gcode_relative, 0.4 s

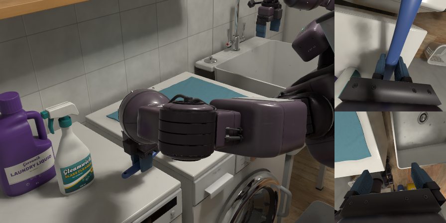R 621 -326 1100, 1 0 -100, 0 -100 0, 94. L 534 461 912, -1 0 -100, -100 0 1, 24. Camera -145 1006 1544, 63 -61 -47, -71 -70 -4

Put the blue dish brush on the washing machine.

T1 G91 G1 X0.0 Y-0.1 Z0.0
T2 G91 G1 X-6.3 Y69.7 Z-20.7 A0.0 B0.0 C0.0 S0.0
